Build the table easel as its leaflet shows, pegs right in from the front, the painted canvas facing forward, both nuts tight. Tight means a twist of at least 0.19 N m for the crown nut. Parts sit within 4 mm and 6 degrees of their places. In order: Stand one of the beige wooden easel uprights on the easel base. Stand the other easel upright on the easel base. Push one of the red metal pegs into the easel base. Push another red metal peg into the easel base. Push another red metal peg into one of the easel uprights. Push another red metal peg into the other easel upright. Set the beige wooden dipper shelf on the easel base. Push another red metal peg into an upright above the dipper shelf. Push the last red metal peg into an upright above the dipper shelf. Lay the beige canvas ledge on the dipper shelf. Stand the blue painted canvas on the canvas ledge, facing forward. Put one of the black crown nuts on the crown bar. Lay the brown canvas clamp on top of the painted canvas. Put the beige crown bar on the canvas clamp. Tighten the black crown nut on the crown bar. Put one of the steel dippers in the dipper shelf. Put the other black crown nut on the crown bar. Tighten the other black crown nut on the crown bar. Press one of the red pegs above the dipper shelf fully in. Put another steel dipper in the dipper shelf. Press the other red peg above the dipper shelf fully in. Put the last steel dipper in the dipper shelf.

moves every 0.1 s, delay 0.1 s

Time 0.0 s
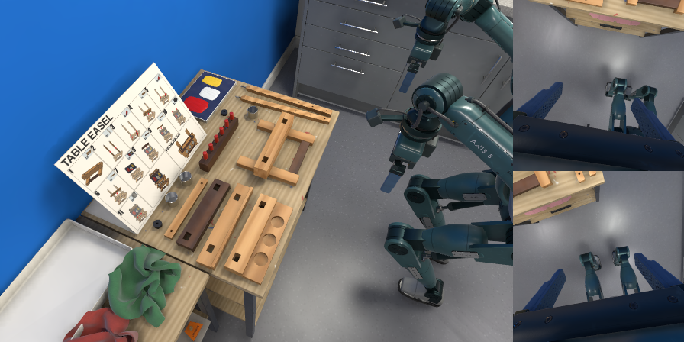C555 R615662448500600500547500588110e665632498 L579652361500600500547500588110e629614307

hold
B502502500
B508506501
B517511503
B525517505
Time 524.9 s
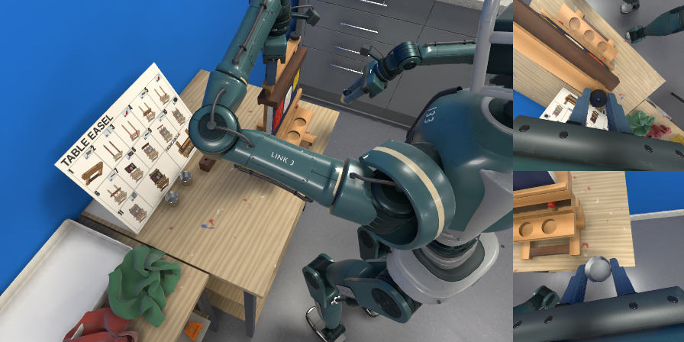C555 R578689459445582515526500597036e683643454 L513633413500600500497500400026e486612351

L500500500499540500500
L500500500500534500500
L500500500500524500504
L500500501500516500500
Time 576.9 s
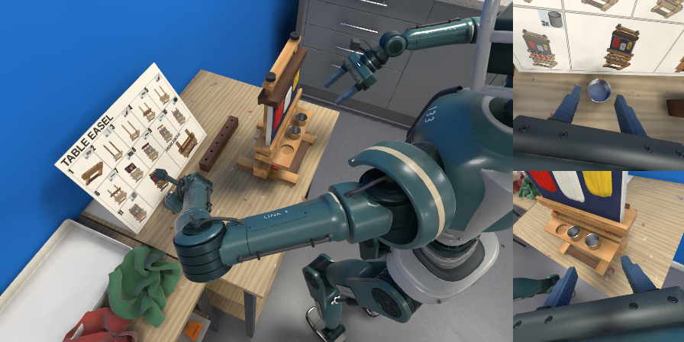C555 R562680452430568478470499595070e674628460 L442721382454582533558500581054e482631306

L495507503
L497505503
hold
hold
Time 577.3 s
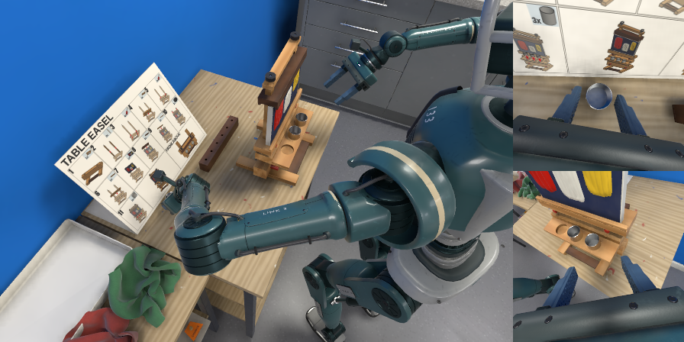C555 R562680452430568478470499595070e674628460 L440724383454582533558500581054e482632309

L500500500500500501492
hold
L500501500500500500500
hold
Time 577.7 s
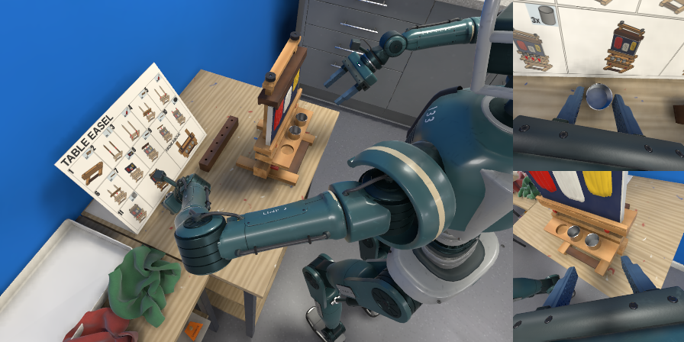C555 R562680452430568478470499595070e674628460 L440725383453582533558500581046e482633309

hold
L500500500500500500492
hold
L500499500500500500493
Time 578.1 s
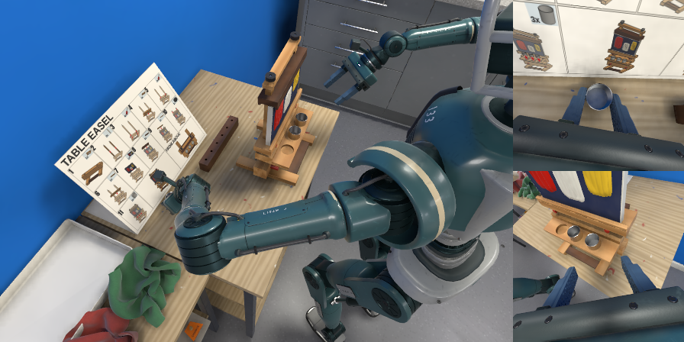C555 R562680452430568478470499595070e674628460 L440725383453582533558500581038e482633309

hold
hold
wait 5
L501498500
L501496499
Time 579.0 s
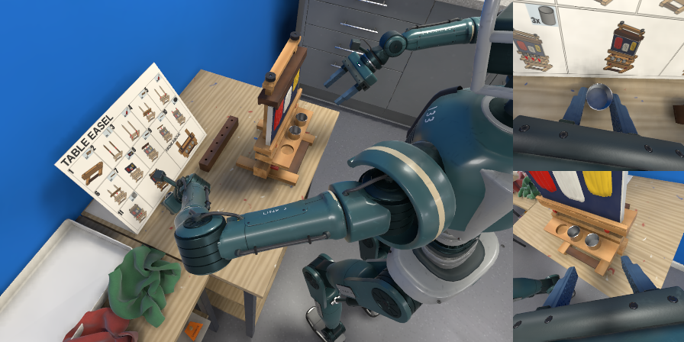C555 R562680452430568478470499595070e674628460 L440724383453582533558500581037e482632309

L503492499
L505489498
L509486498500501499500
L514485499499503499500
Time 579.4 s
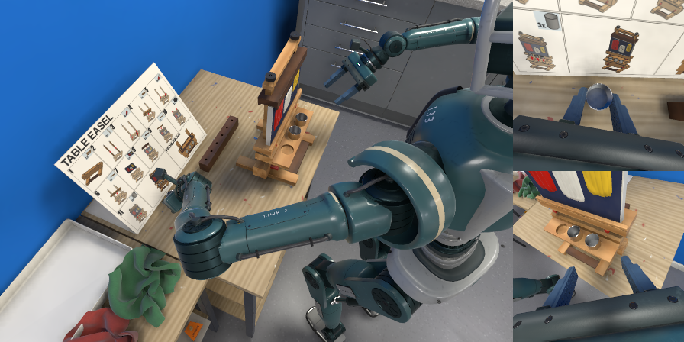C555 R562680452430568478470499595070e674628460 L442721383454582534558500581037e482631307

L525486500498506498500
L534486500497509497500
L542486500496512496500
L545486500495513496500
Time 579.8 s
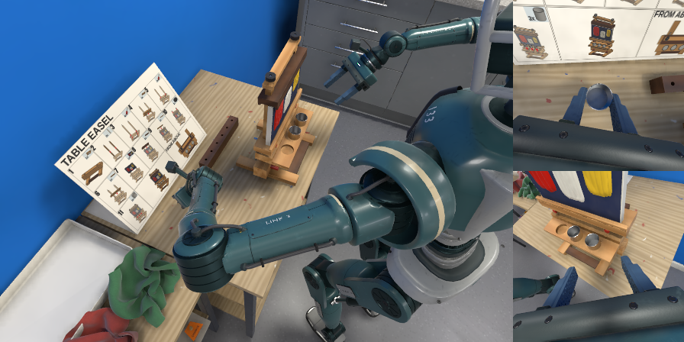C555 R562680452430568478470499595070e674628460 L454714382460585535567500575037e483628301

L546487499495513496500
L546488499496513496500
L547486499496513496500
L547485499495511495500
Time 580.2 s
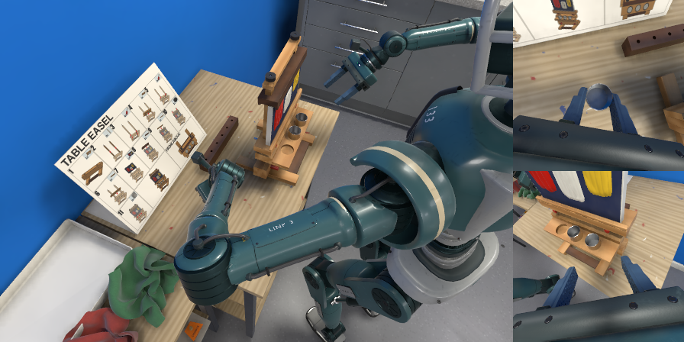C555 R562680452430568478470499595070e674628460 L474709382472589536580501560037e485626296

Re500500501 L546484500494507495500e498495504
L545482501494503495500e496495511
L544480503494497495500e493496518
L543480504494493495500e492496526
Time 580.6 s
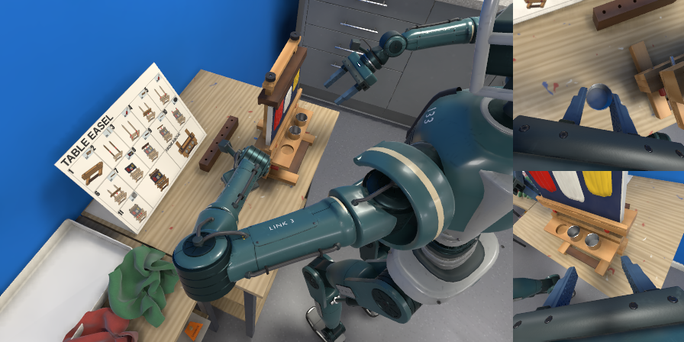C555 R562680452430568478470499595070e674628460 L494701382481593531585500553037e484625297

L542479505493492495500e491495533
L542479506493492494500e492494538
L541479506493492495500e493493542
L541480506494493496500e497492543
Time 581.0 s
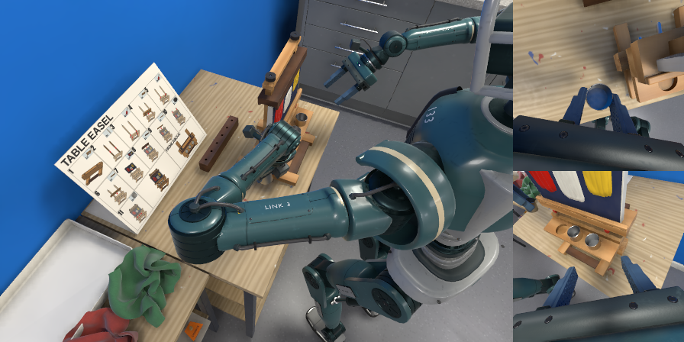C555 R562680452430568478470499595070e674627460 L512692384486597519578499563037e481622310

L536484508496493497500e499492543
L528491511499494500500e501495540
L518499516502495503500e503499537
L509504521505496506500
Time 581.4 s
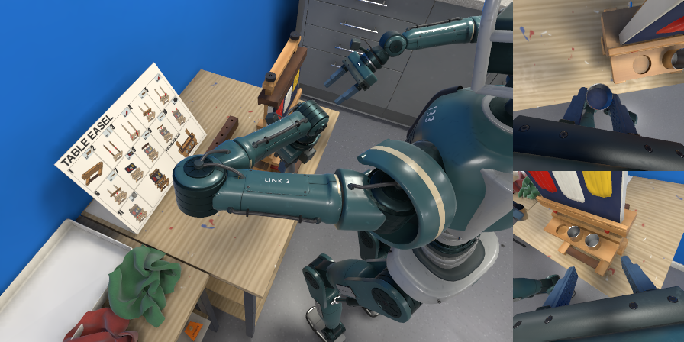C555 R562680452430568478470499595070e674627460 L526686389486598514571501570037e480619329

L504506523507496508500
L503507524509497509500
L503507524509497510500
L503507524508497510500
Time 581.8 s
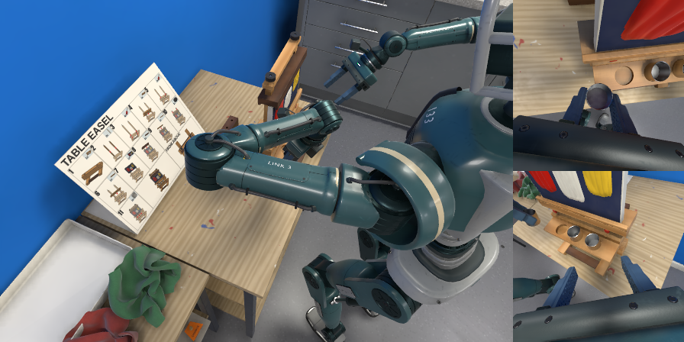C555 R562680452430568478470499595070e674627460 L528689400471593524566502575037e483622347

L503507523508497509500
L502507522508497508500
L501506518507498507500e511504522
L500505514505498506500
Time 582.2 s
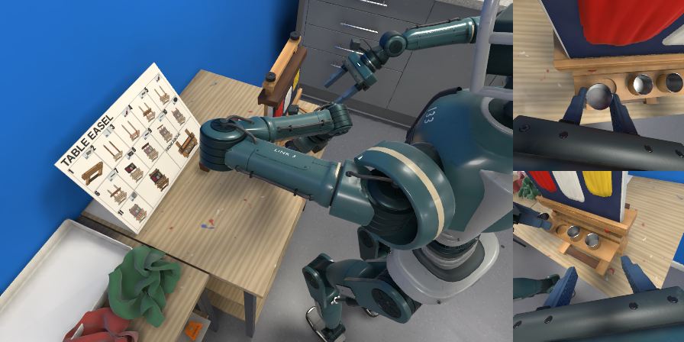C555 R562680452430568478470499595070e674628460 L529692409458585532563501578037e488625358

L498503510504498505500
L498503507503499503500
L497502506502499502500
L497502506502499502500
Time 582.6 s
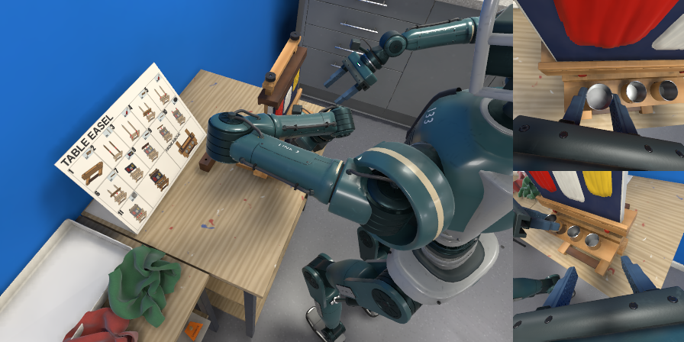C555 R562680452430568478470499595070e674628460 L529693412453581535561501579037e490626361

L498502504502500502500
L498501502
L499500501
hold
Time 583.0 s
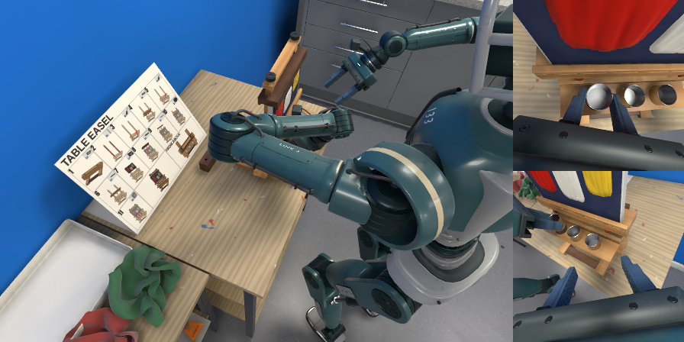C555 R562680452430568478470499595070e674628460 L528694414452579537561501579037e491627362

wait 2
L501502500500500501500
L501503500
L501504499500500501500
L501504499
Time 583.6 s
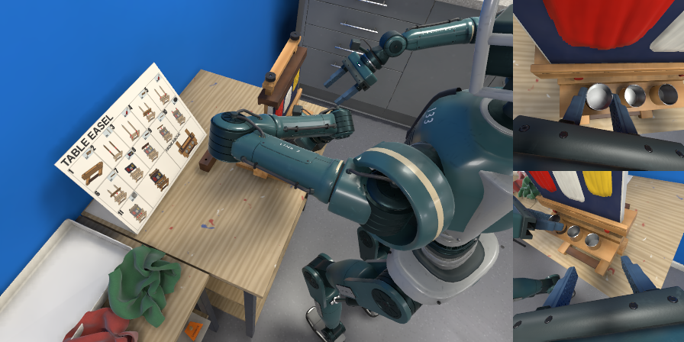C555 R562680452430568478470499595070e674628460 L528695414451579537561501579037e491628363

L501503500
L500502500
hold
hold
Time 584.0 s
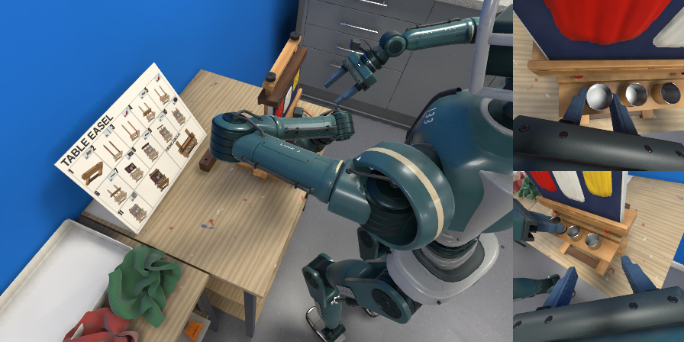C555 R562680452430568478470499595070e674628460 L528696414450579537561501579037e491629363

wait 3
L500501499
L500502500
L500502500
L500502500
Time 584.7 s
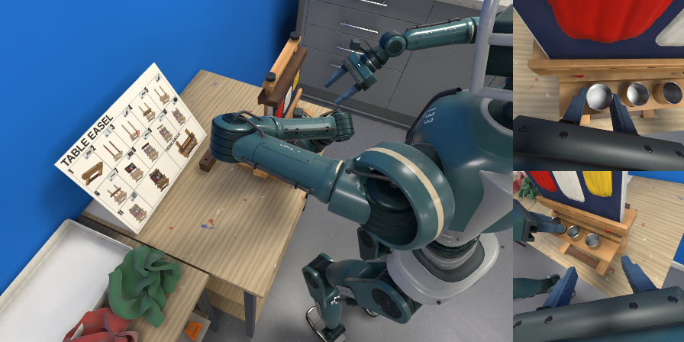C555 R562680452430568478470499595070e674628460 L528696414450579537561501579037e491629363

L500502500
L500503500
hold
L500502500
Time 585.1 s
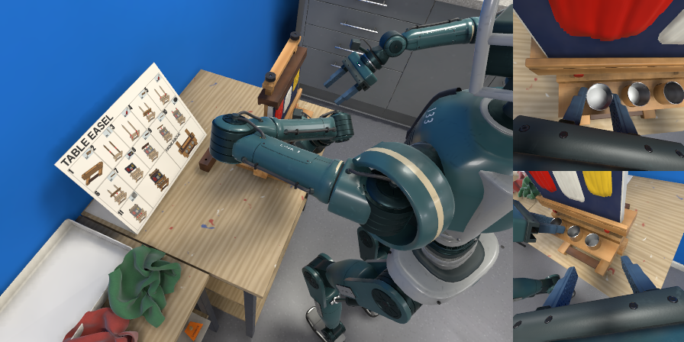C555 R562680452430568478470499595070e674628460 L528698414450579537561501579037e491630363

L500502500
L500502500
L500502500
hold
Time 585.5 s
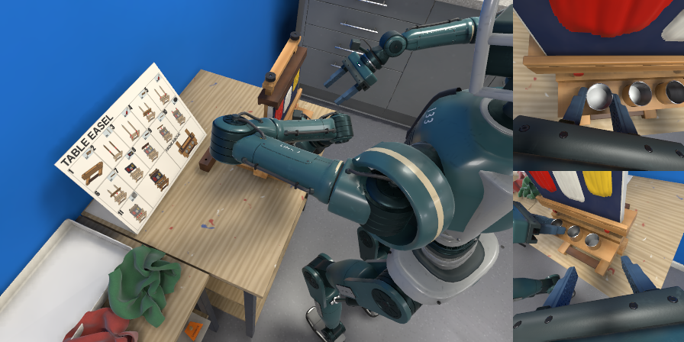C555 R562680452430568478470499595070e674628460 L528698414451579537561501579037e491630363

L500501500
L500501500
hold
hold
R501500500500500500504 L500501500500499500514
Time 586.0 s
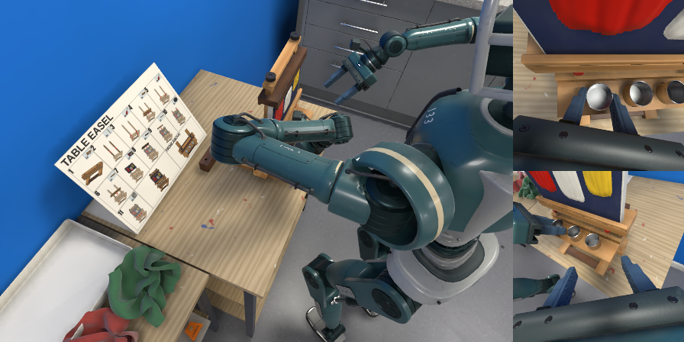C555 R562680452430568478470499595070e674628460 L528699414450579537561501579037e492631363

R501499500500500500507 L500501500500500500507
R502498500
R503497501500500500504
R503497501
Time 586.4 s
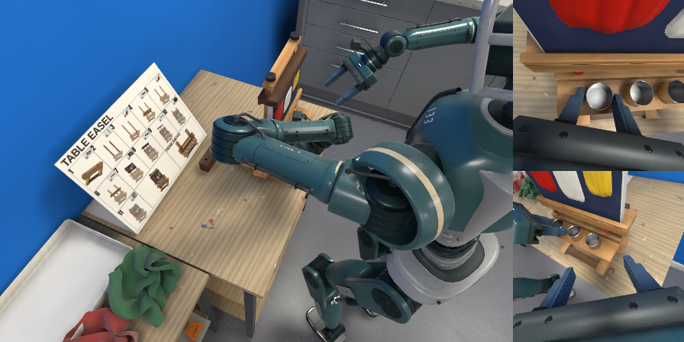C555 R563680452430568478470499595077e675627460 L528699414451579537561501579044e492631363

R503496501500500500504 L501499500
R503496501 L501498499
R503497501500500500504 L502495498500500500504
R503497501 L503492497
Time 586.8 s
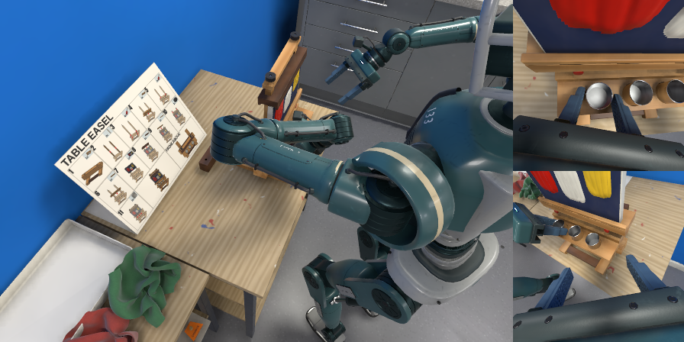C555 R564678452430568478470499595085e676627460 L528699414451579537561501579044e492631363

R504497501500500500504 L505489496
R504497501 L506487495e501492503
R503497501500500500504 L507485494500500500504e502490504
R503497501 L508483494
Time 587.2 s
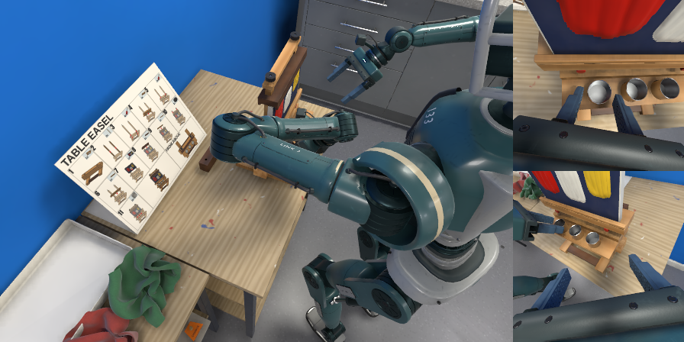C555 R566677453430568478470499595093e678627459 L530694412451579537561501579048e492629364

R504496501500500500504 L508483495500500500511
R504496501 L508483494499500499500
R504496501500500500504 L510485493498500497514
R503497501 L510488492496500495500
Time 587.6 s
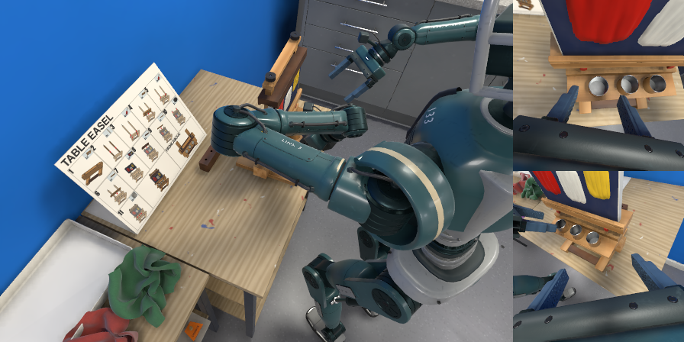C555 R567676453430568478470499595101e680626459 L534687409451579537561501579063e492625365

R503497501500500500503 L510491491495500494514
R503497501 L511492490495501493500
R503497501 L512492490495501493513
R503497501 L511491490495501493500
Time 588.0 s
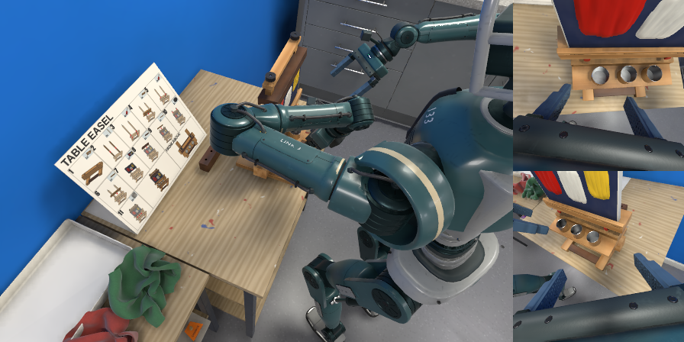C555 R569674453430568478470499595108e681626458 L538682405458585532562501579085e491624364

R503497501 L511492490495501493513
R503498501 L511492490495501493500e499494498
R502499501 L511493491495500493506
L511493491495500494500
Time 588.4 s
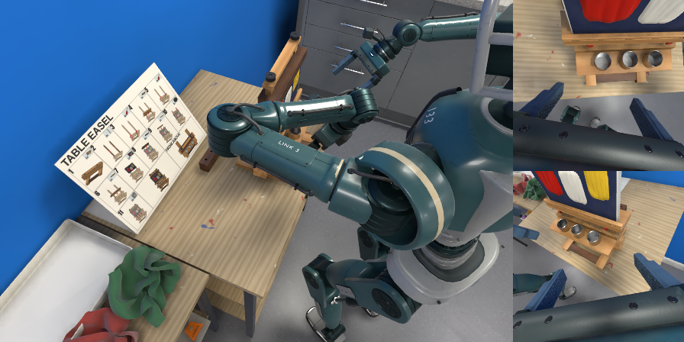C555 R570673454430568478470499595108e683625457 L544678401469592525563500578110e490621362

L510494491495501494500
L508496493497501496500
L505498495498500497500
L502499498
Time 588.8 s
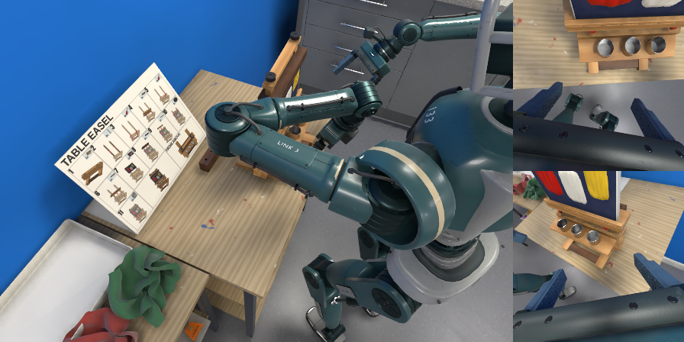C555 R570673454430568478470499595108e683625457 L548676397476595520564500577110e490621362

hold
hold
hold
hold
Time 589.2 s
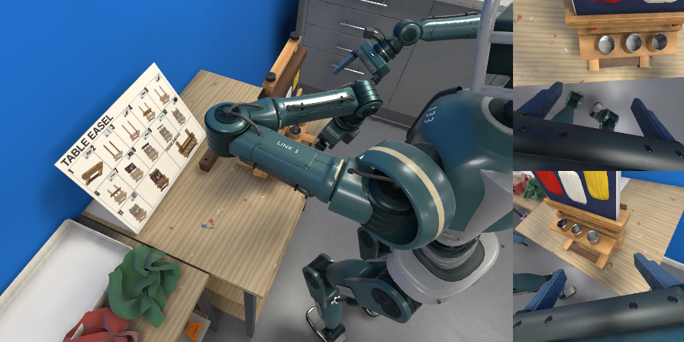C555 R570673454430568478470499595108e683625457 L548676397477596519564500577110e490621362

hold
hold
hold
hold
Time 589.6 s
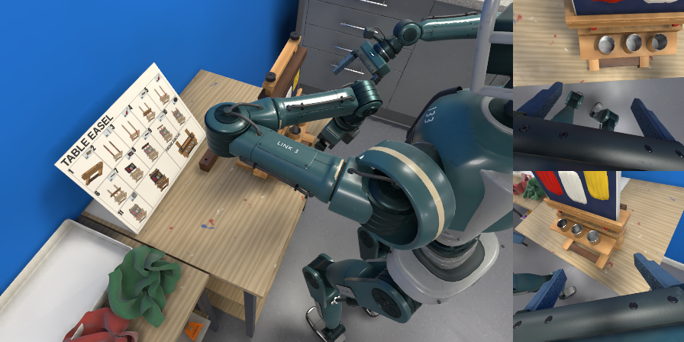C555 R570673454430568478470499595108e683625457 L548676397477596519563500577110e490621362

hold
hold
hold
hold
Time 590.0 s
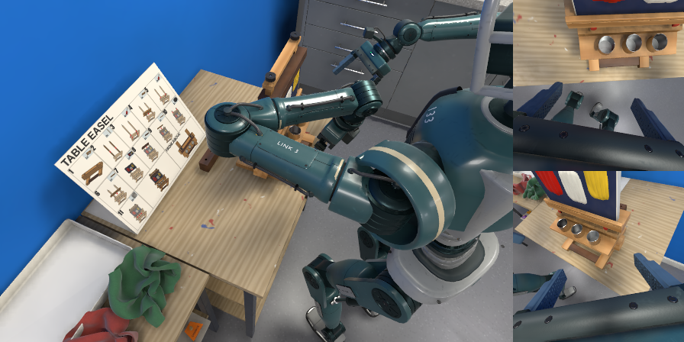C555 R570673454430568478470499595108e683625457 L548676397477596519563500577110e490621362

done
